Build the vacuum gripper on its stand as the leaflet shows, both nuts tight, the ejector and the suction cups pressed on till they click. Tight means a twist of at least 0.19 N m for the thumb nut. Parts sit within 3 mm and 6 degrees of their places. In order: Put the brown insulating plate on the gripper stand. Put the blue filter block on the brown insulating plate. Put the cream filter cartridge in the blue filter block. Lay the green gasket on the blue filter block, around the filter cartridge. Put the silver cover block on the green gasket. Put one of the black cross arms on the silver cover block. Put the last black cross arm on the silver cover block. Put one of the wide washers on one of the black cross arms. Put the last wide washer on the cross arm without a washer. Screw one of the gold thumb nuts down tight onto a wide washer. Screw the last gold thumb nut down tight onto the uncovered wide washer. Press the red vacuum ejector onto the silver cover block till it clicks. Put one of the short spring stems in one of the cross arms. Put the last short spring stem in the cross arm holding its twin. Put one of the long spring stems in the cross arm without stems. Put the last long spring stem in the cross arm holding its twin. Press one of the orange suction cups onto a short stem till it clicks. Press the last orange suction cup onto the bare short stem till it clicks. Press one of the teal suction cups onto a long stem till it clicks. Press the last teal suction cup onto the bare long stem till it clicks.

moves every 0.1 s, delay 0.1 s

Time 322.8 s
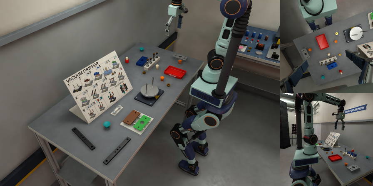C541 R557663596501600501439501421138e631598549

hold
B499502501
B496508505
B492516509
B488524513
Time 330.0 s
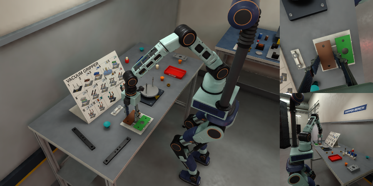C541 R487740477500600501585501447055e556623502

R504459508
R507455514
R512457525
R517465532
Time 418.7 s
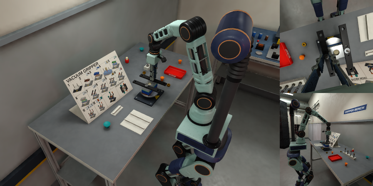C541 R521717541501600500446500416020e557603474

hold
R500500500500500500500
hold
hold
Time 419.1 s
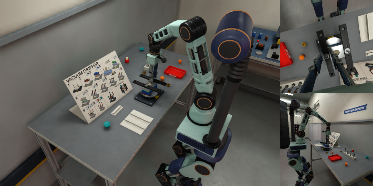C541 R522717541501600501446501416036e557603474

hold
R502489501500498500500
R504479502500496500508
R510481505500492500500
R515490510500488500500
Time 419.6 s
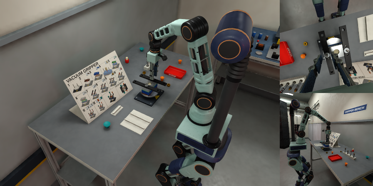C541 R523711542500600501450501413043e561602473

R523499515500484500500
R530504518500481500500
R533507519500479500500
R532509518500478499500
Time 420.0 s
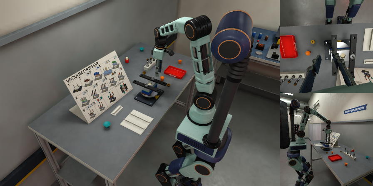C541 R534711548500600501474501403044e563602476

R527512515500478499500
R522517513500479500500
R521526513501483500500
R520534512501487500500e487509519
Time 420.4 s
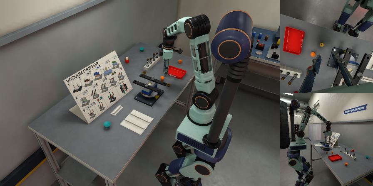C541 R546718555500600500506500400044e562604483

R515538509501489500500e485511521
R509537506501491499500e488512521
R503528503501495499500
R501518500500498500500
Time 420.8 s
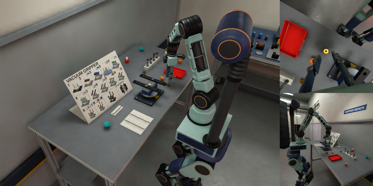C541 R551734558500600501521500402044e556609491

R500509499
R500503500
hold
hold
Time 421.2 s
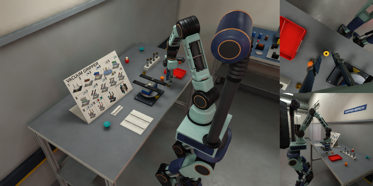C541 R551737558500600500522500402044e556609493

R500510500
R500519500
R500520500
R501515500
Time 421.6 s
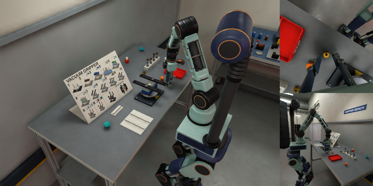C541 R551743558500600500522500402044e554612496

R500508500
hold
R500500500
R501500500501500500460
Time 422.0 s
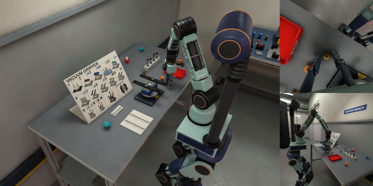C541 R551746558500600501522501402044e553613498

R500500500500500500460
R500500500500500500460
R500500500500500500464
R500500500
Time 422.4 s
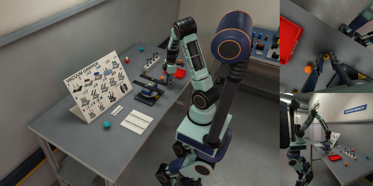C541 R551746558500600501522501402024e553613498

hold
hold
hold
R500487500500497500500
R501473499500493500500
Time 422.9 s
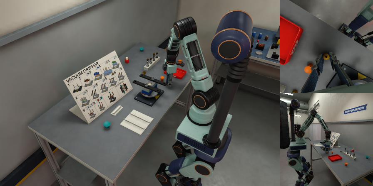C541 R551745558500600501522501403023e554612496

R500460497500488500500
R497455495500485500500
R490453491500484500500
R484458487499483500500
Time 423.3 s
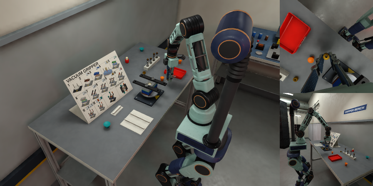C541 R551727557499600502540502408023e563604485

R481469486499477499500
R481478486499470499500
R480484485500468500500
R478486482500467500500
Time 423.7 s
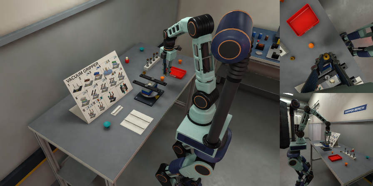C541 R543714551500600501572501430023e568601477

R475487478499467500500
R471487476499467500500
R469488475500466500500
R469489475500467501500
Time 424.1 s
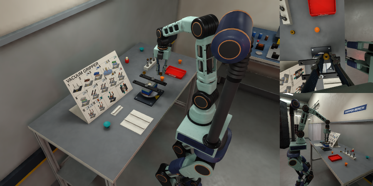C541 R531709541500600501597500474023e570600472

R469490474499467501500
R469490473499467500500
R474492477500468500500
R479496482500470500500
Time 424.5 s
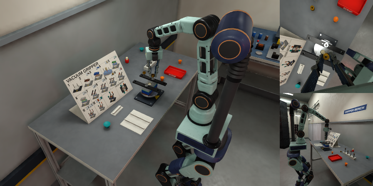C541 R518704530500600501597500525023e571599469

R483504486499477501500
R485512488499484501500
R491517492500491500500
R497516497500496500500
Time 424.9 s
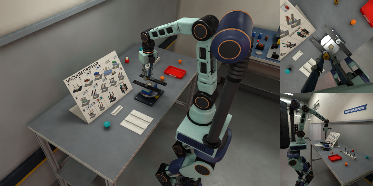C541 R510707524499600500584501554023e568600470

R500509499500498500500
hold
hold
R501500500
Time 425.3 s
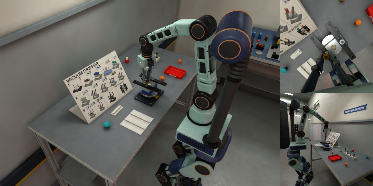C541 R510710524499600500583501556023e567600471

hold
R501501500
R501503500
R501504500
R500504500
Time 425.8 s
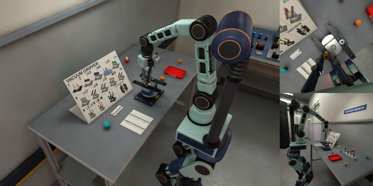C541 R511711524499600500583501556023e567600471

R500505500
R500506500
R500504500
hold
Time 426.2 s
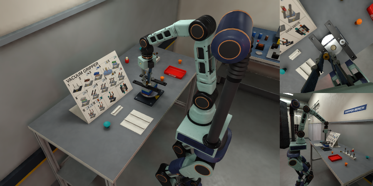C541 R511713524499600500583500556023e566600471

R500500500
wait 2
R500502500
R500505500
hold
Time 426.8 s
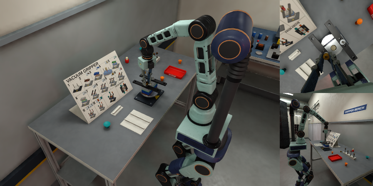C541 R511714524499600500583501556023e565600472

R499501500
hold
hold
R499501500500517501500
R499501500500534501500
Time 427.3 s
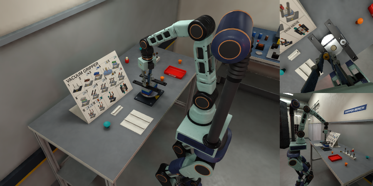C541 R511715524499600500585501553023e565600472

R499501500500546500500
R499501500500552500500e495500496
R499500500500556500500
R500500500500555500500
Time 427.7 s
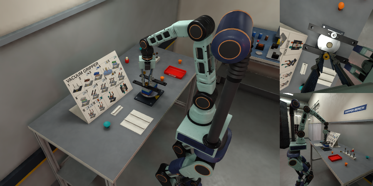C541 R511715523499600500599501484023e564600470

R500500500500555500500
R500500500500555500500
R500500500500556500500
R500500500500557500500
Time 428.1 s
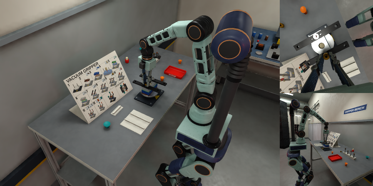C541 R510715523500600501554501416023e563601470

R501500500500556500500
R501500500500556500500
R501500500500557500500
R501500499500557500500
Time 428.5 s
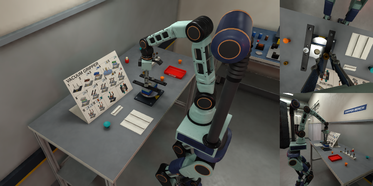C541 R510715524500600501473501404023e562601469

R501500499500555500500
R501500499500555500500e495501495
R501500499500556500500
R500500499500556500500
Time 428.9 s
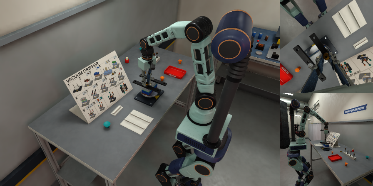C541 R510715524501600500410501457023e561601467

R500500499500555500500
R500500499500556500500
R500500499500555500500
R500500499500555500500
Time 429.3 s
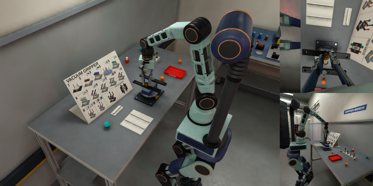C541 R510715524501600500408501539023e559601466

R500500499500555500500
R499500498500556500500
R499500498500555500500e493502492
R499500499500556500500
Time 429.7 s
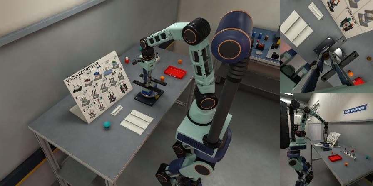C541 R510715524500600499468501595023e557602463

R499500499500557500500
R499500499500552500500
R499499499500531500500
R499499500500511500500
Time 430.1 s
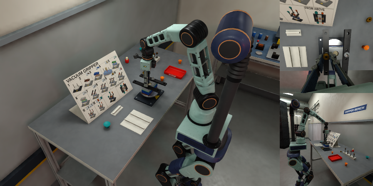C541 R511715524500600499544501590023e554602461

hold
hold
R499500500500475500515
R499499500500450500512
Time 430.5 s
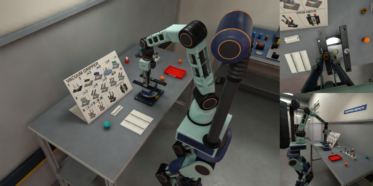C541 R511715524500600499544501590023e555602461

R500499500500440500500
R501500501500440500500
R500500501500440500500
R500500500499441500500
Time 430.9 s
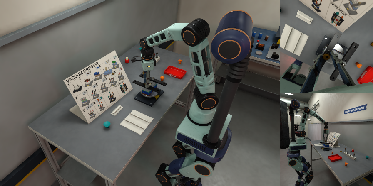C541 R510715524500600499458501591035e558601465

R500500500499442500500
R500500501500441500500
R499500501500441500500
R499500500500441500500
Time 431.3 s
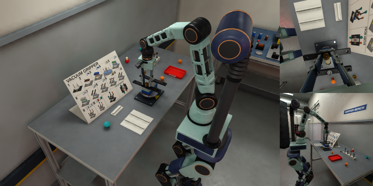C541 R510715524501600500403501524035e560601467

R500500500500441500500
R501499499500441500500
R500499499500442500500
R500500500500442500500
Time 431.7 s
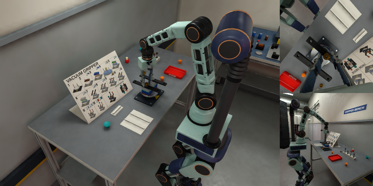C541 R510715524501600501420501440035e562601468

R500501500500440500500
R500500500500441500500
R500500500500441500500
R500500500500442500500
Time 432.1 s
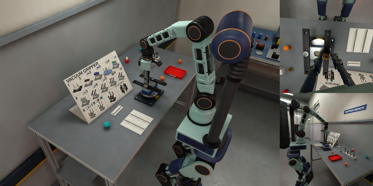C541 R510715523500600501497501400035e564601470

R500500500500441499500
R500500500500441499500e499500500
R500500500500442500500
R500500499500441500500
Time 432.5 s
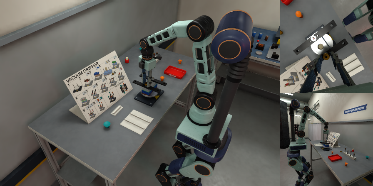C541 R510715523500600501576501435035e564601470

R501500500500440500500
R500501500500450500465
R500500500500491500500
R500500500500535500500
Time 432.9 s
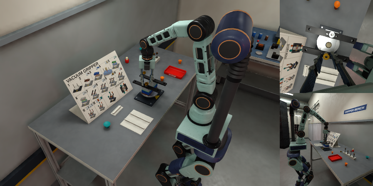C541 R511715524499600500600501505029e565600471

R500500500500555500500
R500500500500560500500
R500499500500560500500
R500499500500560500500
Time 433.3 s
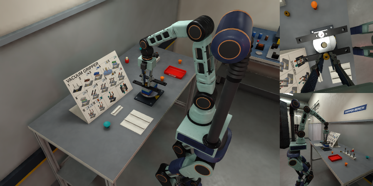C541 R510715523500600501573501431025e564601470

R500499500500559500500
R500499500500559500500
R500499500500559500500e496500495
R500499500500559500500
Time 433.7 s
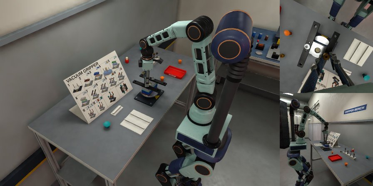C541 R510715523501600501492501400025e562601469

R500499500500560500500
R500499499500558500500
R500499499500559500500
R500499499500559500500
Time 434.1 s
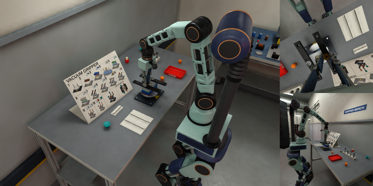C541 R510715524501600500417501444025e561601468

R500499499500560500500
R500500499500560500500
R500500499500559500500
R500500499500558500500e494501493
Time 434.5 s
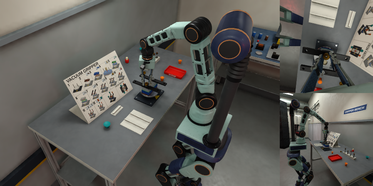C541 R510715524501600499405501530025e560601466

R500500499500559500500
R500500499500559500500
R500500499500560500500
R500500499500559500500
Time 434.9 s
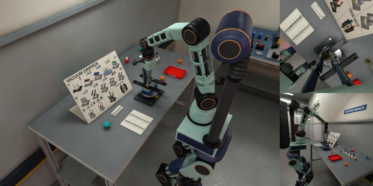C541 R510715524500600499464501593025e557602464

R500500499500560500500
R500500499500555500500
R500500499500534500500
R500500500500512500500
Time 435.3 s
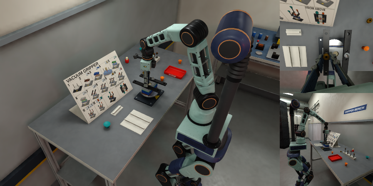C541 R511715524499600500544501590025e555602461

R500500500500502500500
hold
R500500500500496500515
R500500500500475500510
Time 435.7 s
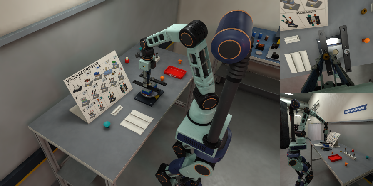C541 R511715524499600500547501588025e555602461

R500499500500453500500
R500499501500443500500
R500500501500441500500
R499500500500442500500
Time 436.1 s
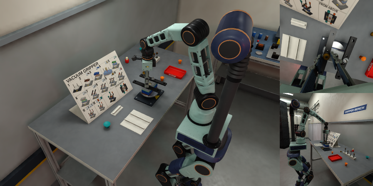C541 R510715524500600499479501598035e558601464

R500500500500441500500
R500500500500442500500
R500500500500442500500
R500500499500441500500
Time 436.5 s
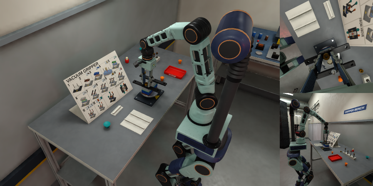C541 R510715524501600500411501545035e560601466

R500500500500441500500
R500500500500441500500
R500500500500442500500
R500500500500441499500
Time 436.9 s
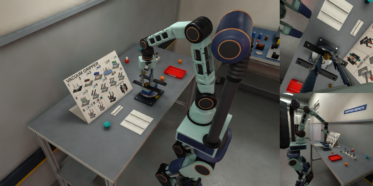C541 R510715524501600500409501458035e562601468

R499500500500442499500
R499500500500441500500
R500500500500441500500
R501499499500440500500e501500500
